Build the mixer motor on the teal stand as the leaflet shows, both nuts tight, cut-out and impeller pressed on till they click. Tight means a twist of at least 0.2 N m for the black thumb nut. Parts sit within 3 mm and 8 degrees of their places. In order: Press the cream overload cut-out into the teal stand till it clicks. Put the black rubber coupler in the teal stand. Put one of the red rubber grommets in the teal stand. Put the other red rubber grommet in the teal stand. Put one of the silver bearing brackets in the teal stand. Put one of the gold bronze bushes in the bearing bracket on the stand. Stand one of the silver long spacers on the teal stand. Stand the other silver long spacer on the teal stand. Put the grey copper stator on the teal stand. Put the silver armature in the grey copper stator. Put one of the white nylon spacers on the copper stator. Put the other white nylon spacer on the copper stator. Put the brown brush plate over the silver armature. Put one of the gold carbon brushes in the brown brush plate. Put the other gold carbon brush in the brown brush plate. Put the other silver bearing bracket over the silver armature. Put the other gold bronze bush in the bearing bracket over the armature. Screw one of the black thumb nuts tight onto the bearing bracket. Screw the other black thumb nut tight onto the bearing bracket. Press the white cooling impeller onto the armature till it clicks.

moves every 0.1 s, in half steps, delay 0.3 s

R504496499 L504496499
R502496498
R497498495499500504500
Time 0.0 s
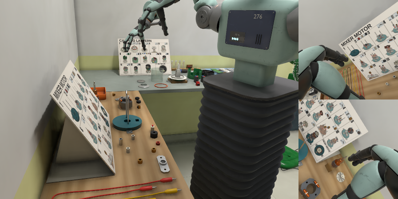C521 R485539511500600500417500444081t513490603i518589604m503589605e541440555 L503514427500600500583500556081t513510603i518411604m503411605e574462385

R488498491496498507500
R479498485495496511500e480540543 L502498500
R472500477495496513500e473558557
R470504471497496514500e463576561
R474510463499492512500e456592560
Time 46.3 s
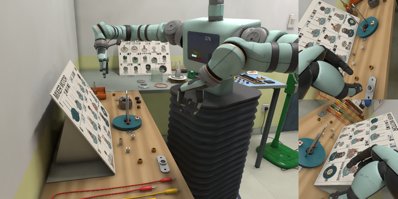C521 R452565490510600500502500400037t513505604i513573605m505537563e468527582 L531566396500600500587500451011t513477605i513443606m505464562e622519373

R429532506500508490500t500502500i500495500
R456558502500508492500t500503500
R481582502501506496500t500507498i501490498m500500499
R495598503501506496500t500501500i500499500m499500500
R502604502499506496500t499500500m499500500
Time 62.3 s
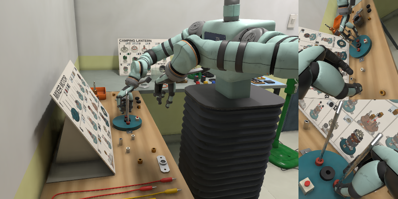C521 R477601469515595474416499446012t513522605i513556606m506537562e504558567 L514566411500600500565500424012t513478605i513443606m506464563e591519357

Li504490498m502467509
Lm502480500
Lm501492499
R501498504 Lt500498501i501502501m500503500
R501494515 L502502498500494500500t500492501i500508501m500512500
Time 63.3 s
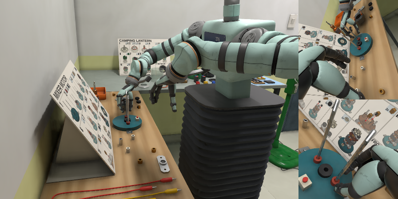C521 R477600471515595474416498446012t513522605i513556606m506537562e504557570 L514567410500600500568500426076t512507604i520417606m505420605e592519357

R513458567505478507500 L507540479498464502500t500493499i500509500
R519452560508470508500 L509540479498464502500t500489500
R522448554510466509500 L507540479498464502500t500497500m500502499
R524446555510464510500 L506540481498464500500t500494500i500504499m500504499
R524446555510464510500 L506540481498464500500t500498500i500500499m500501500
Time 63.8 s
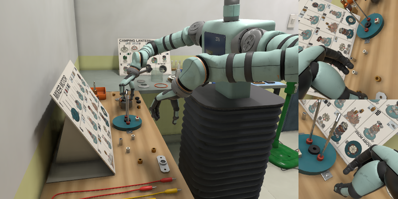C521 R478592491513597478422496438012t513522605i513556606m506537562e507546588 L515579404500600498588500453045t513493604i520435606m505436605e597518357

R524446555510464510500 L505538479498462502500i500501500
R524446555510464510500 L505538479498462502500t500494499i500502500m500501500
R523446552510466510500 L506540481498464502500t500498500i500499500m500499500
R522452548508468510500 L506536481498468502500
R519460541506472508500 L506528485496472501500i500498500
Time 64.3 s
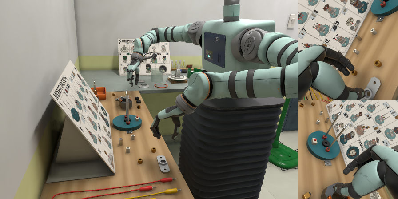C521 R484579506508599491447496416012t513522605i513556606m506537562e513528601 L516591398500600497599499486035t513486605i520439605m505439605e599526357

R514470530505480505500 L505518489496480499500
R508480518503488503500 L501510494498488500500
R504490509 L500504498
L502500498
L502498500500500500500
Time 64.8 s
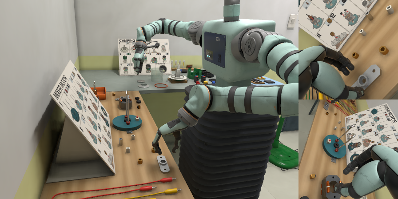C521 R489567519500600499471499404012t513522605i513556606m506537562e521516609 L517600394501600496599500514033t513484605i520438605m505438605e601537359

R502496500
L500500500t500497500i500502500m500502500
L494516501t500496499i500501500m500501500
L485532501t500492499i500503500m500503500
L490534500t500499500i500499500m500501500
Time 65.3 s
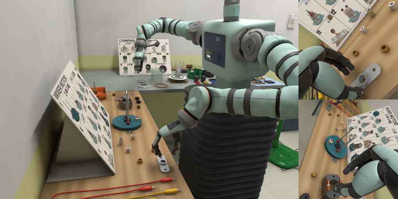C521 R489567520500600499473499404012t513522605i513556606m506537562e522515610 L517601393501600496599500516033t513484605i520438605m505438605e601539359

L498528500t500496500i500502500m500502500
L502516500t500503500i500501500m500499500
Lt500502500i500501500m500499500
Lm500499500
Lt500498500i500502500m500503500
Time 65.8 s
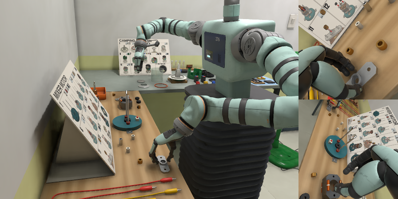C521 R489566520500600500473499404012t513522605i513556606m506537562e522515610 L515609393501600496599500516026t513479604i520439605m505440605e599546361

Lt500496500i500504500m500505500
hold
Lt500497500i500504500m500505500
Lt500499500i500499500m500501500
Lt500496499i500501500m500502499
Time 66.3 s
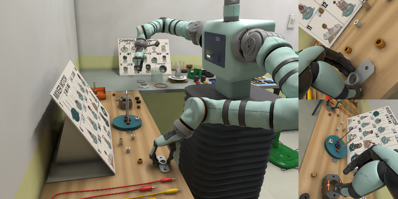C521 R489566520500600499473499404012t513522605i513556606m506537562e522515610 L515609393501600496599500516024t513479604i520442605m505442605e599547361

Lt500493498i500502499m500503498
hold
Lt500493499i500503500m500504499
L502494500i500503500
L502482502
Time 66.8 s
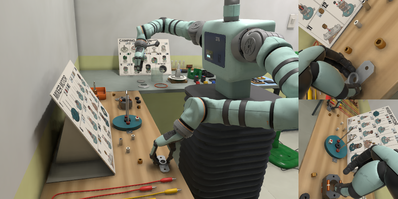C521 R489566520500600499473499404012t513522605i513556606m506537562e522515610 L515609393501600496599500516020t513477604i520444605m505444605e599547361

L499466506m500505499
L486452527t500496499
L474446551
L466444568500498500500
L462444577t501494498
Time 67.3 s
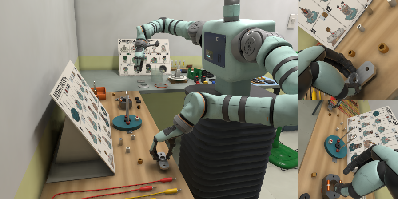C521 R489566520500600500473499404012t513522605i513556606m506537562e522515610 L514604394501600496599500516019t513476604i520445605m506444606e599545361

L461446579500498502500t501494499i499501500
L461446579t501493498i499502499
L461444579m499505498
L461444579502498500500t501493498i500503499
L460446577
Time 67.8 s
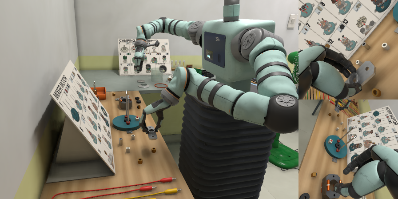C521 R489567520500600500473500404012t513522605i513556606m506537562e522515610 L504590414500600496598501518019t513476604i520445605m506445606e581552365

L460446577
L462446577500498502500
L462446577
L462450577
L464458578
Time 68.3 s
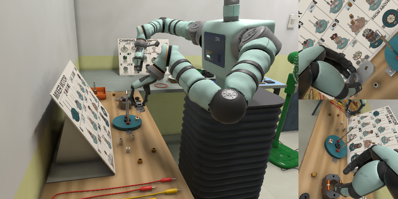C521 R489567520500600500473500404012t513522605i513556606m506537562e522514610 L492576436500600496598501520018t514476604i520446605m505445605e553553377

L464484576502498502500e445492571
L468510569e464514570
L480522543
L494520515t499493498
L504512501
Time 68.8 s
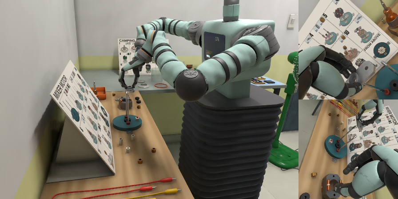C521 R489567520500600500473499404012t513522605i513556606m506537562e522514610 L481568458499600496598502521018t514476604i520446605m505445605e532546396

R503496497502500500500 Lt499496500i499501500m500503499
L503498497
L500498498500500500500
L502496498t500495499
hold
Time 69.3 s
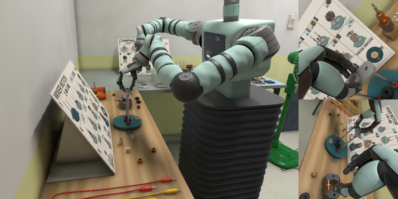C521 R489566520500600500473500404012t513522605i513556606m506537562e522514609 L479572461499600496598502521018t513476604i520445605m505445605e530549402

hold
L503498497502502500500
L503500497
L502500498502502500500
L502502498
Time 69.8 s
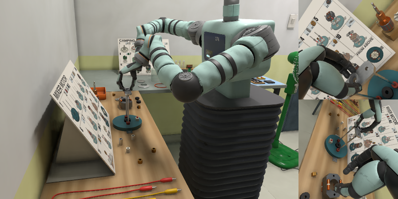C521 R489566520500600500473500404012t513522605i513556606m506537562e522514609 L479572461499600496598502521019t513476605i519445605m505445605e530549401

L502504498
L502504498
L502502500
hold
hold
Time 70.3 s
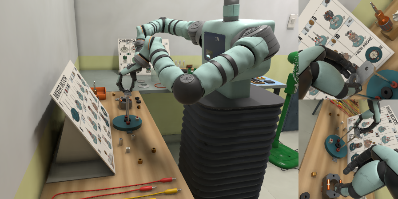C521 R489566520500600500473500404012t513522605i513556606m506537562e522514609 L479573461499600497598502520019t513476605i519445605m505445605e531551401

hold
L502506498
L502516498
L502532498
L502548498
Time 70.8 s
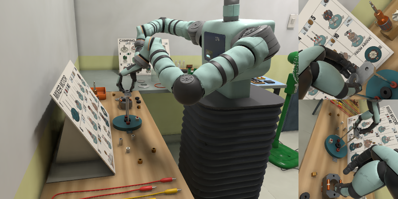C521 R489566520500600500473500404012t513522605i513556606m506537562e522514609 L479574461499600497598502520019t513476605i519445605m505445605e531551401

L502556498
L502558498
L502558498t499495499
L502556498
L502552498
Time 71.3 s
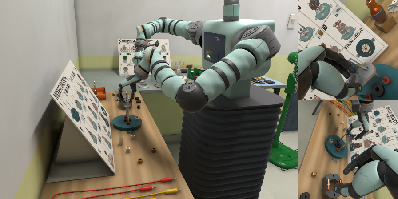C521 R489566520500600500473500404012t513522605i513556606m506537562e522514609 L479586461499600497598502520019t513477605i519445605m505445605e534557401

L502544498
L502528498
L502514498t499496499m500502499
Lt500499500m500501500
Lt500501500i500499500m500499500
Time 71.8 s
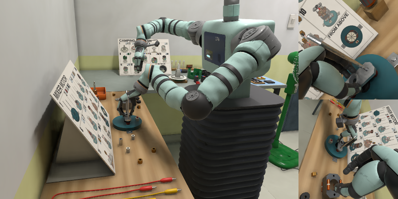C521 R489566520500600500473500404012t513522605i513556606m506537562e522514609 L479601461499600497598502520019t513477605i519446605m505445605e539563401

Lt500502500i500498500
Lt500502500i500497500m500498500
Lt500502500i500497500m500497500
Lt500503500i500497500m500497500
hold
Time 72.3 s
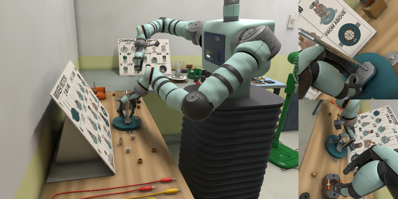C521 R489566520500600500473500404012t513522605i513556606m506537562e522514609 L479602461499600497598502520022t513478605i519444605m505444605e539564401

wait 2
L502496498t500500499
L502486498t500499500
L502476498i501500500
L502472500
L502474500
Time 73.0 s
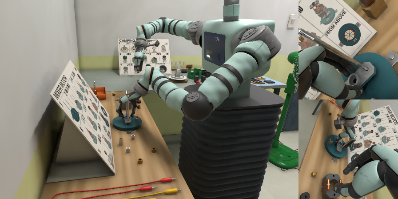C521 R489566520500600500473500404012t513522605i513556606m506537562e522514609 L479602461499600497598502520028t512481605i519441605m505441605e539564401

L502484498
hold
L502496498
hold
L504496501
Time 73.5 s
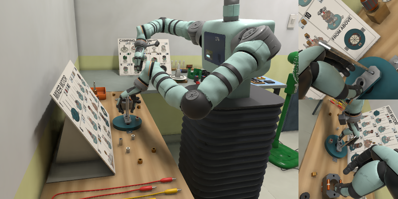C521 R489566520500600500473500404012t513522605i513556606m506537562e522514609 L479597461499600498598502520027t513480605i520441605m505441605e538563401

L512496501e498496498
L526496504
L545494508
L563494510
L567496501
L563498484
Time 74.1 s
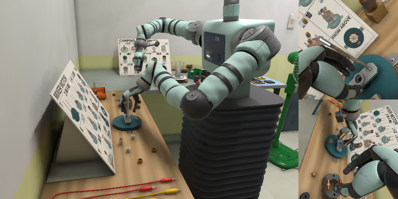C521 R489567520500600500473500404012t513522605i513556606m506537562e522514609 L483597462498600497598502520027t513480605i520441605m505441605e539563401

L553502459e534502459
L542504434498498498500e540488439
L532506415
L526506405
L526506403498498498500
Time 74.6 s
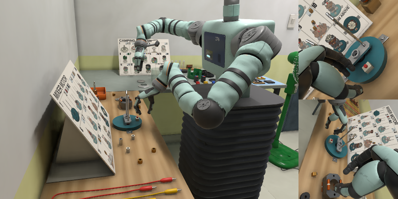C521 R489567520500600500473500404012t513522605i513556606m506537562e522514609 L499597457498600497598502520027t513480605i520441605m505441605e547567395

L526506403
L524504403
L524504405498500498500e569438440
L521504417e558442454
L516504432498498500500e548454468
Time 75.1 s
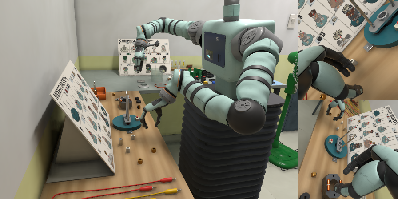C521 R489566520500600500473500404012t513522605i513556606m506537562e522514609 L506599431500600497598501521027t513480605i520441605m505441605e564559374

L513502454
L508500473
L505498489
hold
L502498500
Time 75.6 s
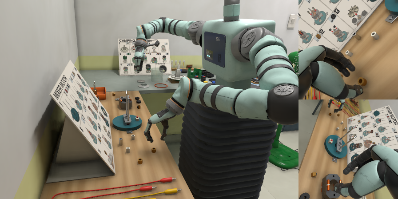C521 R489566520500600500473500404012t513522605i513556606m506537562e522514609 L510601412501600496598500522027t513480605i520441605m505441605e580545362

hold
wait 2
L492516498t500498500m501501500
L482534496t501493499i499502500m500503499
L488536497t500497500i500502500m500502500
L498530500t500497500
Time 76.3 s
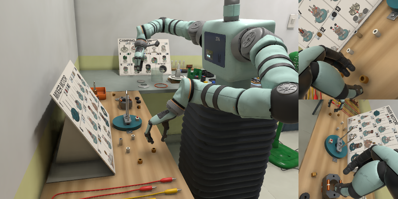C521 R489566520500600500473500404012t513522605i513556606m506537562e522514609 L510601411501600496598500522027t513480605i520441605m505441605e581544362

L502516500t500494498i500503499m500503499
Lt500501500i500501500m500501500
Li500501500
Lt500501501i500501501m500501501
Lt500497500i500504500m500504500
